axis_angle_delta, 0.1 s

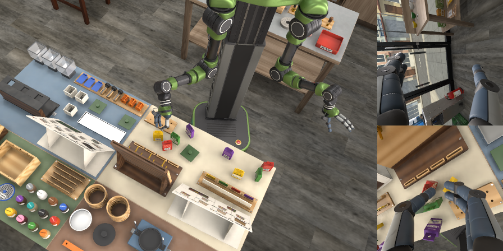R 434 -486 977, 36 -20 -91, -77 -61 -17, 16, tips 0 -17 145, 12 16 147, -12 16 147. L 443 523 1060, 67 56 -50, -38 -32 -87, 126, tips 0 75 145, 12 -74 147, -12 -74 147. Base. Camera 1331 -444 2602, -49 6 -87, -1 100 8

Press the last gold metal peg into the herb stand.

right position: -4.2 2.5 -2.7; rotation: 0.59 0.81 -0.07 13.5; gripper: 1.6; thumb: 0.0 -0.1 0.0; index: 0.0 0.0 0.1; middle: 0.0 0.0 0.0
left position: 0.0 0.0 0.0
base: 0.0 0.0 0.0
